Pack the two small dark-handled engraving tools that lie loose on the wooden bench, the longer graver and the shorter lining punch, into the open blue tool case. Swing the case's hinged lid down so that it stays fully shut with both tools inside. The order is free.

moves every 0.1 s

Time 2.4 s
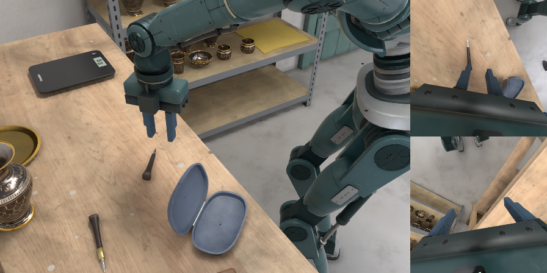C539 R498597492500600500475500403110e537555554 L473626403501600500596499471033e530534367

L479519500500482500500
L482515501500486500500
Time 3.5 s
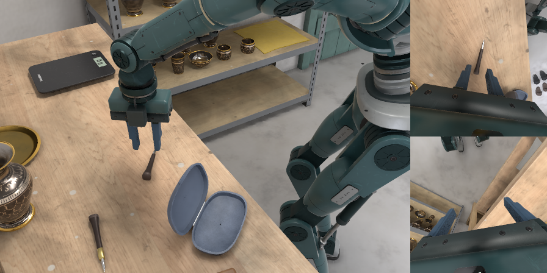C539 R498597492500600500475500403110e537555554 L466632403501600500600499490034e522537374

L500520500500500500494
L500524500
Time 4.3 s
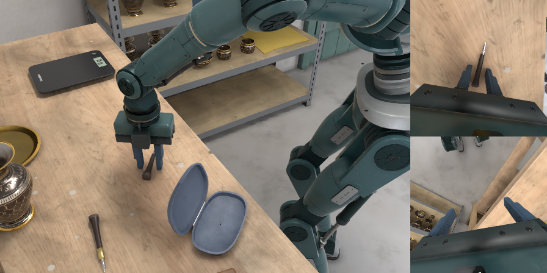C539 R498597492500600500475500403110e537555554 L467646403501600500600499490030e518543376

L500500500500500500470
L500500500
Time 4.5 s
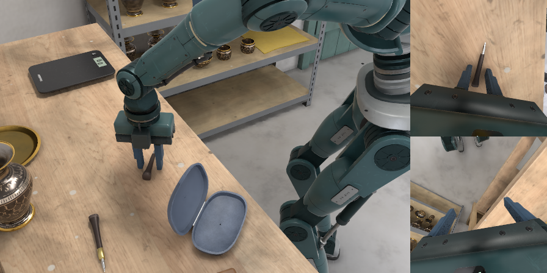C539 R498597492500600500475500403110e537555554 L467646403501600500600499490030e518543376

hold
hold
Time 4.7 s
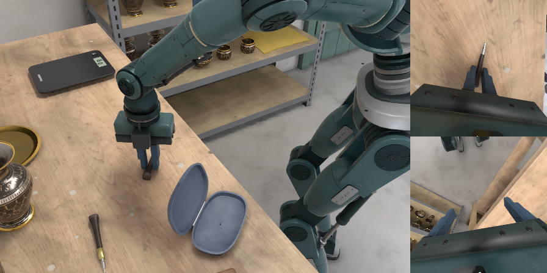C539 R498597492500600500475500403110e537555554 L467646403501600500600499490013e518543376

hold
hold
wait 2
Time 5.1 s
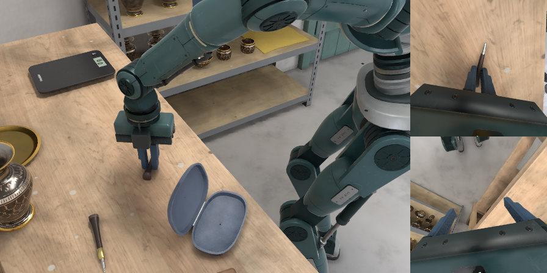C539 R498597492500600500475500403110e537555554 L467646403501600500600499490011e518543376

L500486499
L503473499
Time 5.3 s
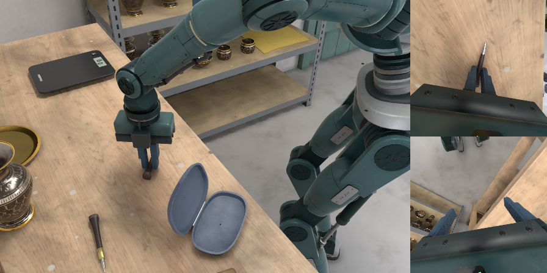C539 R498597492500600500475500403110e537555554 L467644403501600500600499490011e519542376

L517467500500502500500
L532470501500504500500
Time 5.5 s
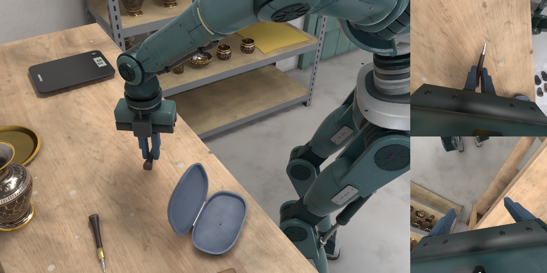C539 R498597492500600500475500403110e537555554 L470637403500600500599500489011e523538373

L543481501500505500500
L550494499500504499500
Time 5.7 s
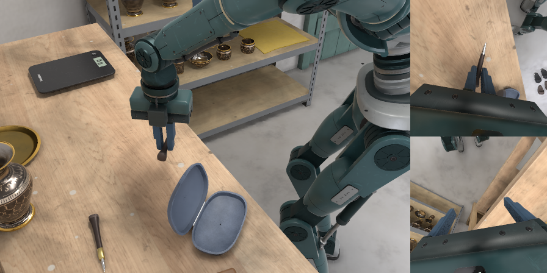C539 R498597492500600500475500403110e537555554 L479632403500600500599500485011e530534368

L553500497500504499500
L552500493499505499500
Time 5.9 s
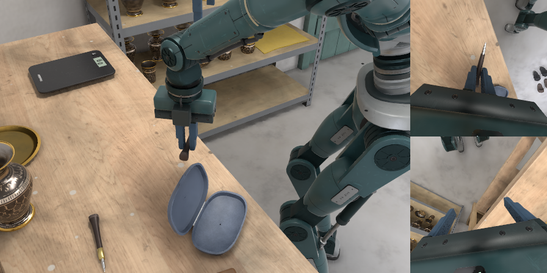C539 R498597492500600500475500403110e537555554 L487632403500600500599500483011e537533362

L547500483499505499500e537497479
L540500472500505499500e540492484
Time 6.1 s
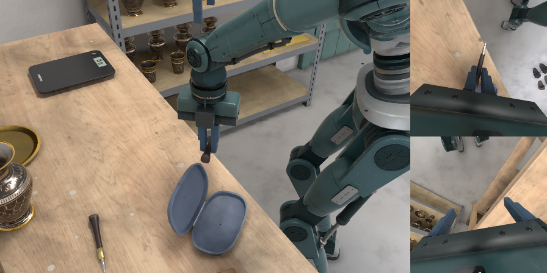C539 R498597492500600500475500403110e537555554 L498631401500600499598500479011e545532357

L527501461500505499500e537488490
L515501452499505499500e530488495
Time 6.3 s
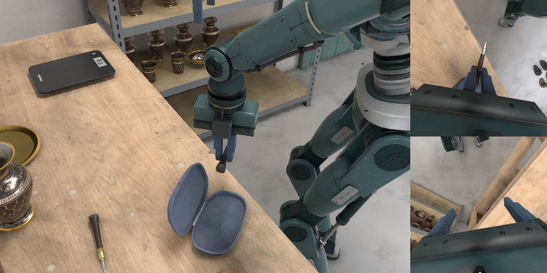C539 R498597492500600500475500403110e537555554 L507632391500600500597500474011e553530355

L504501448499504499500e523492497
L497501448500504500500e517497497
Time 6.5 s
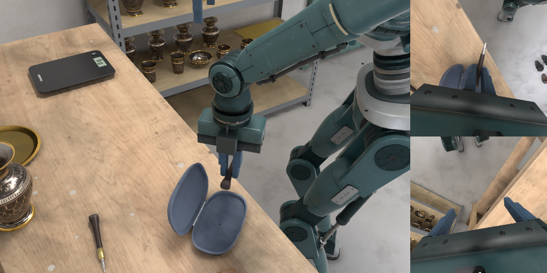C539 R498597492500600500475500403110e537555554 L508632380501600500596499471011e559528354

L495501451500505500500
L495501456499504500500
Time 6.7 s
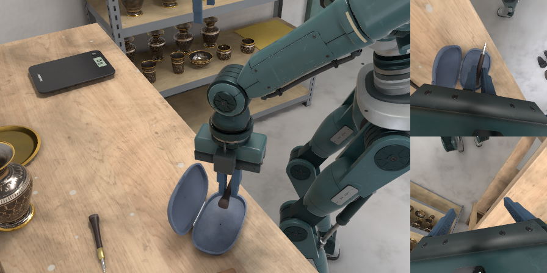C539 R498597492500600500475500403110e537555554 L506632369501600501595500468011e562529353

L497505469499503500500
L499508482499502500500
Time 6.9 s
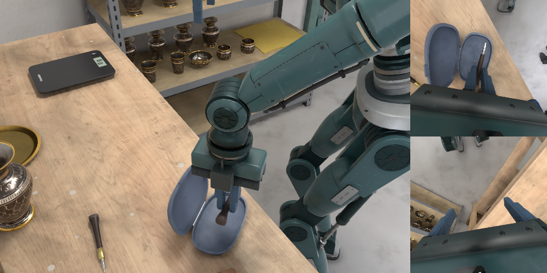C539 R498597492500600500475500403110e537555554 L506633362501600500594499466011e563530352

L499505492
hold
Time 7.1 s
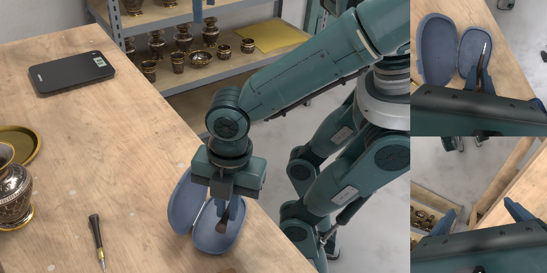C539 R498597492500600500475500403110e537555554 L505634360501600500594499465011e562531351

hold
hold
hold
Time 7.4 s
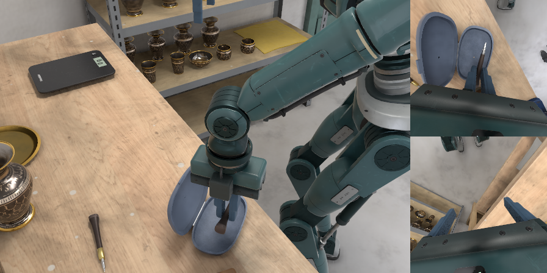C539 R498597492500600500475500403110e537555554 L505634360501600499594499465011e562531351

L500509500
L500518500
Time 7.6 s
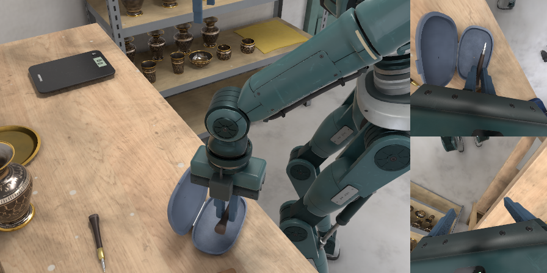C539 R498597492500600500475500403110e537555554 L505636360501600499594499465011e562532351

L500519500
L500515500
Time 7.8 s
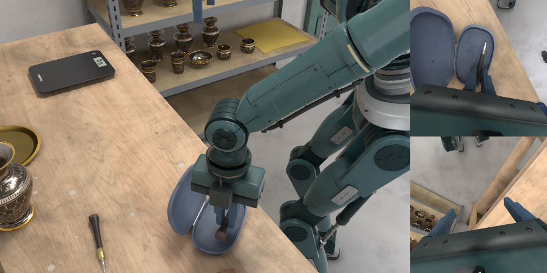C539 R498597492500600500475500403110e537555554 L505640360501600499594499465011e560535350

L500513500
L500511500500500500515
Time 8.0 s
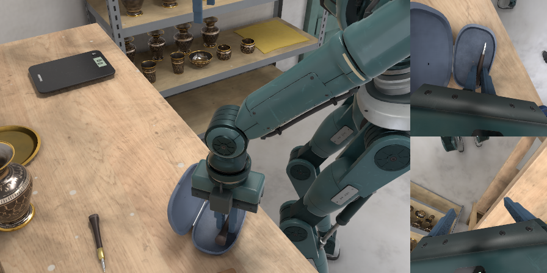C539 R498597492500600500475500403110e537555554 L505643360501600499594499465011e559537350

L500506500500500500506
L500502500
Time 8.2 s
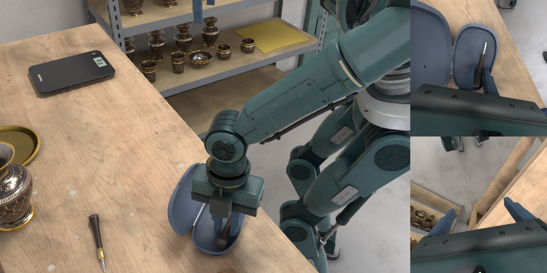C539 R498597492500600500475500403110e537555554 L505645360501600499594499465017e558538349

hold
hold
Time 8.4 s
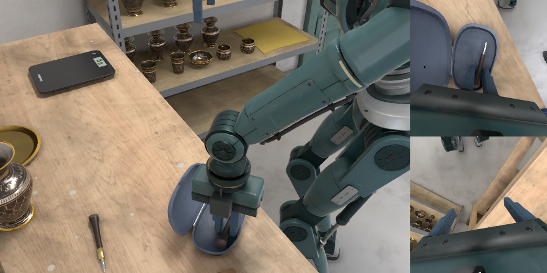C539 R498597492500600500475500403110e537555554 L505645360501600499594499465017e558538349

hold
L499488498
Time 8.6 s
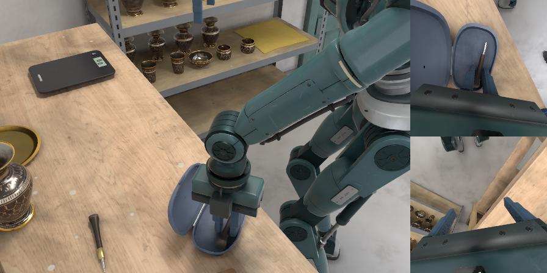C539 R498597492500600500475500403110e537555554 L506645360501600499594499465017e558538349

L495477494500499500505
L486476482500495500500
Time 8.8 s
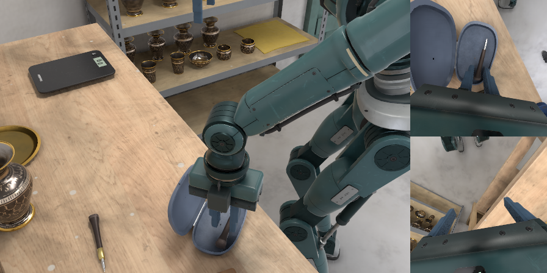C539 R498597492500600500475500403110e537555554 L505640359501600499594499466022e560535350

L478483471500490500500
L473491464500488500500
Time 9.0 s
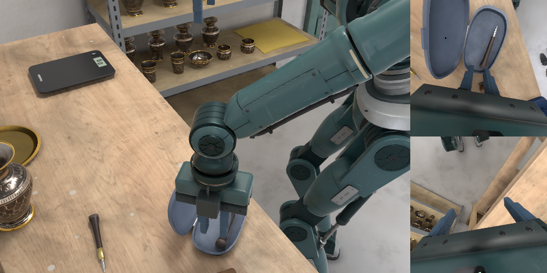C539 R498597492500600500475500403110e537555554 L498635351501600499597499475022e560536350

L470496463500487500504
L466497465500487500500
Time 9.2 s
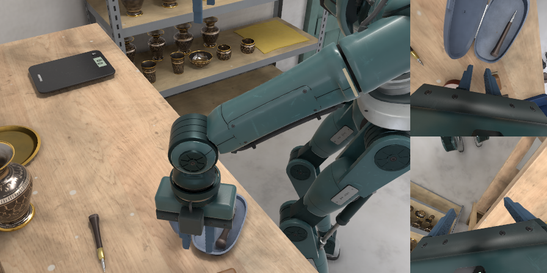C539 R498597492500600500475500403110e537555554 L491635343501600500599499484026e558542348

L463497470500488500503
L467499482499490501500e490561493
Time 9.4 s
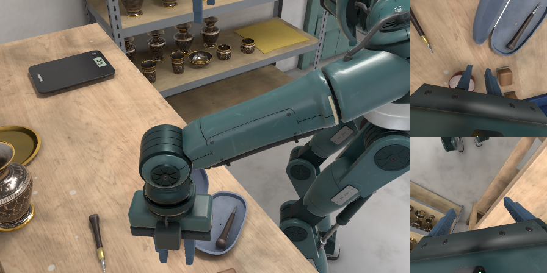C539 R498597492500600500475500403110e537555554 L485634338501600500600499491029e554552347

Re499502499 L474500492499491501500e494578497
L476499496499492501500e485576507
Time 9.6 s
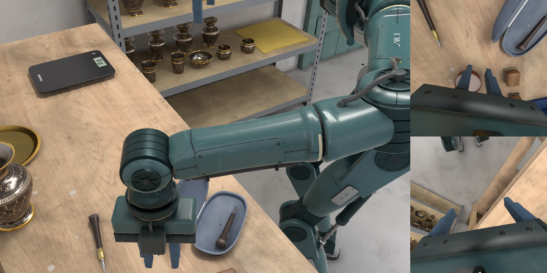C539 R498597492500600500475500403110e537556554 L479634337501600500600499497029e553568346

L474500500499492500503e474557518
L466499511499491500500e462539525
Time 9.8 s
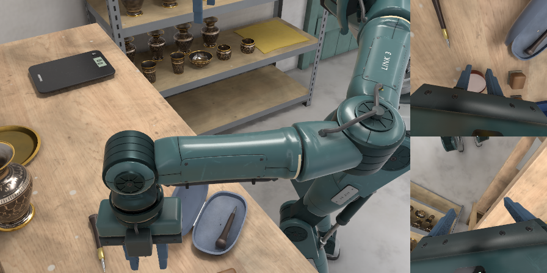C539 R498597491500600500475500403110e537556554 L474634336501600501600499504032e548581349

L459498519499489500500e456523530
L458497526499488500500e456513532
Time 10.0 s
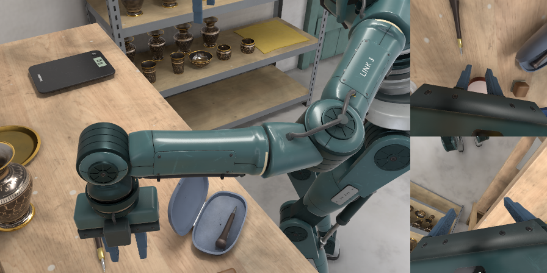C539 R498597492500600500475500403110e537556554 L464634342501600501599499514032e539587356

L460497530498487500500
L464497530498488501500
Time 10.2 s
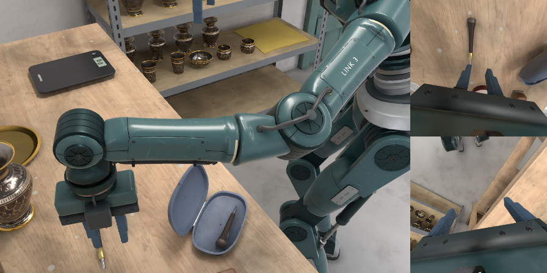C539 R498597492500600500475500403110e537556554 L455633349502600500597498524032e530588363

L469496527499490501500
L478497520500492501500
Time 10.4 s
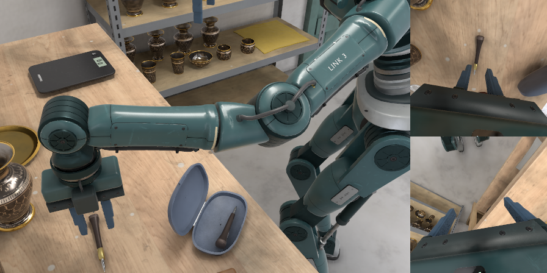C539 R498597492500600500475500403110e537556554 L449632354501600501595499531032e523587369

L486498513500495501500
L493499506
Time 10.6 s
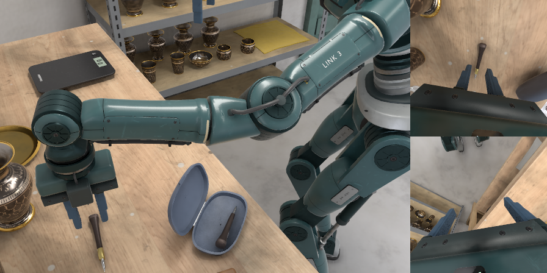C539 R498597492500600500475500403110e537556554 L447632357501600501594499534032e520587372

hold
L500500500499500500500
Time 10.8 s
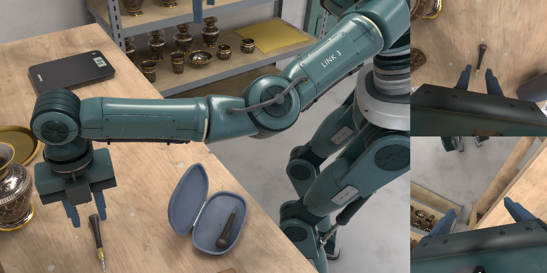C539 R498597492500600500475500403110e537556554 L447632357501600500594499534032e520586373

hold
L500500500500500500500
hold
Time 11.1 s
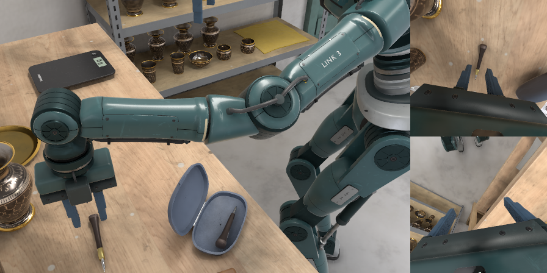C539 R498597492500600500475500403110e537556554 L447632357501600500594499534032e520586373

hold
L500511500500500500503
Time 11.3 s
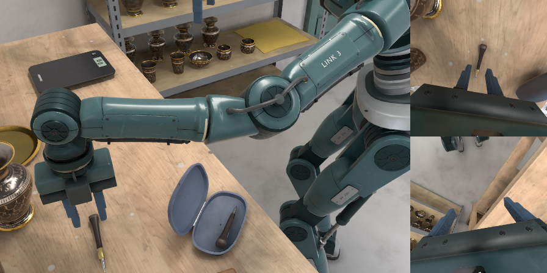C539 R498597492500600500475500403110e537556554 L447632357501600500594500534032e520586373

L501522500500499500500
L502525500500499500496
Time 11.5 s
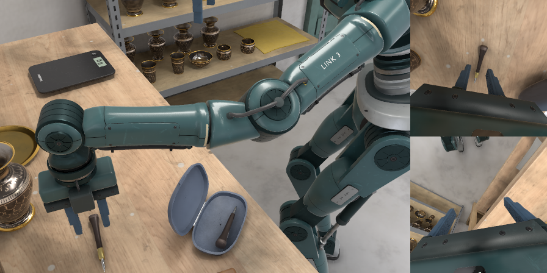C539 R498597492500600500475500403110e537556554 L447638357501600500594499534035e520588373

L502522500
L501519500
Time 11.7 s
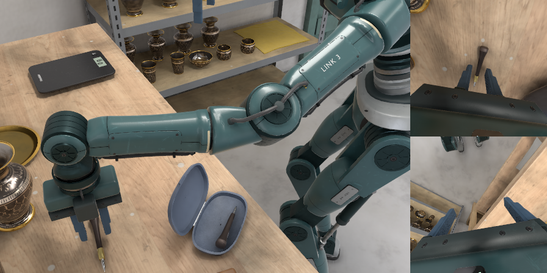C539 R498597492500600500475500403110e537556554 L448643357501600500594499535030e521590373

L500516500
L500509500
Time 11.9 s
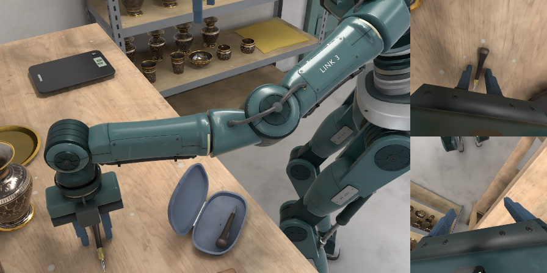C539 R498597492500600500475500403110e537556554 L448646357501600500594499535030e521591374

hold
hold
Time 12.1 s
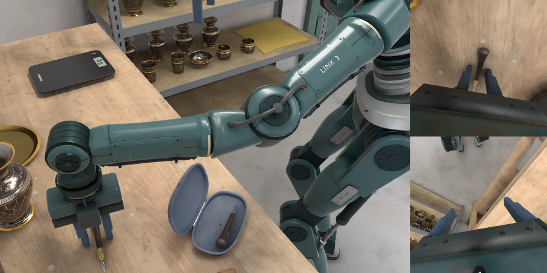C539 R498597492500600500475500403110e537556554 L448646357501600500594499534030e521591374

L500500500500500500470
L500500500
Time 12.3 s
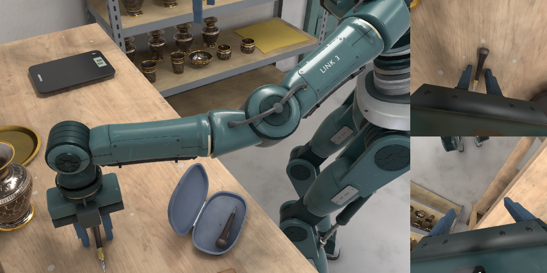C539 R498597492500600500475500403110e537556554 L448646357501600500594499535030e521591373

hold
hold
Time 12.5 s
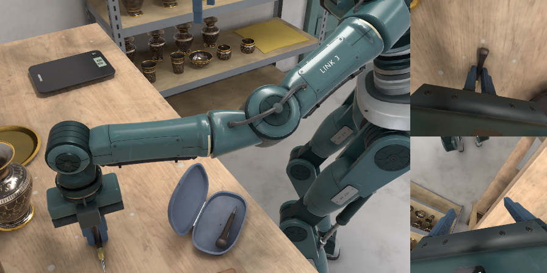C539 R498597492500600500475500403110e537556554 L448646357501600500594499534010e521591374

hold
hold
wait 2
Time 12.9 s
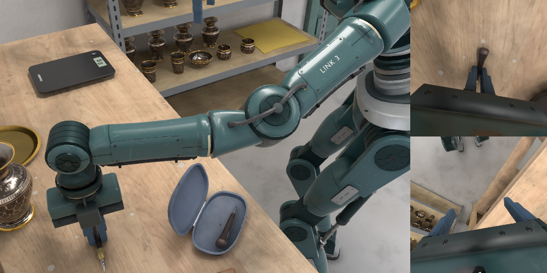C539 R498597492500600500475500403110e537556554 L448646357501600500594499534009e521591373

L500486500
L500471500500501500500
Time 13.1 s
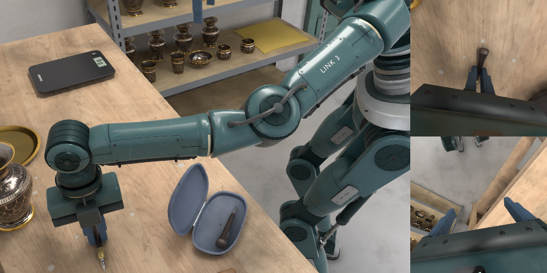C539 R498597492500600500475500403110e537556554 L448646357501600500594499534009e521591373

L500457499500505501500
L501450500500510501500e500486494
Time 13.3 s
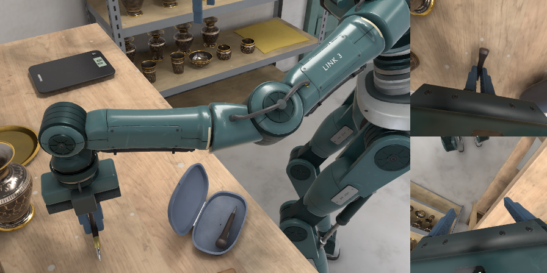C539 R498597492500600500475500403110e537556554 L448635357500600500595500531009e522588371

L504448501500511501500e501487494
L510452503500511501500
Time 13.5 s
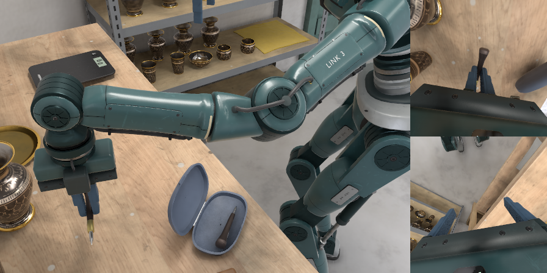C539 R498597492500600500475500403110e537556554 L448623357499600500597501523009e522585370

L525465504499511502500e525494473
L540480507500511502500e544492459
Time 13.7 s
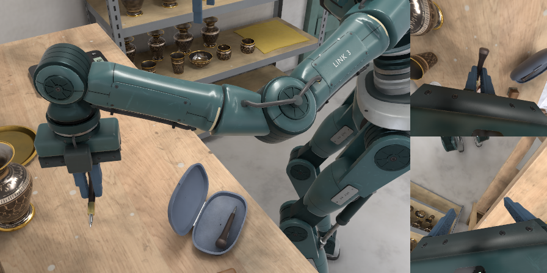C539 R498597492500600500475500403110e536556554 L453615357497600499599503515009e526584364

L550492509501512501500e555485456
L552498510501511500500e558469460
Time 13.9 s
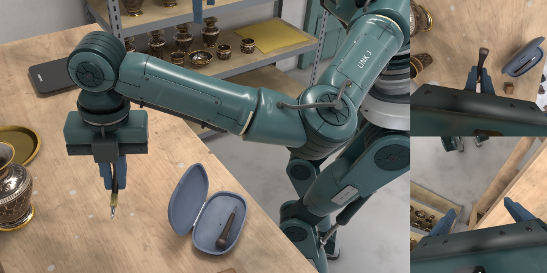C539 R498597492500600500475500403110e537556554 L461613359495600499600505508009e538581354

L548500511501511500500
L544500511501510501500
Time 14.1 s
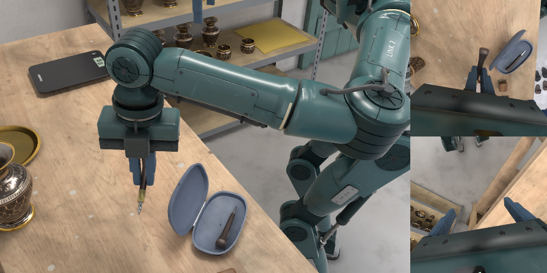C539 R498597492500600500475500403110e537556554 L474613361495600499600505498009e550570347

L544499511501510501500e544421493
L548499511502510501500e544435502
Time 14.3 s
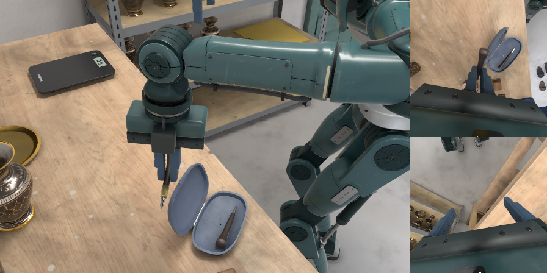C539 R498597492500600500475500403110e537556554 L481613363494600499599506492009e560552345

L548508509502510501500
L542523507501511501500
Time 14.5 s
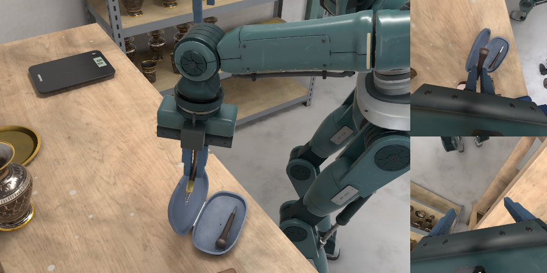C539 R498597492500600500475500403110e537556554 L494614365493600500598507482009e569542346

L528535505501511501500
L513541503501510501500
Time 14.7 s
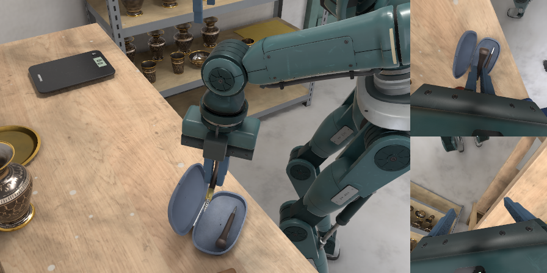C539 R498597492500600500475500403110e537556554 L501621366492600502596508474009e573539346

L504538501501508501500
L501528500501506501500
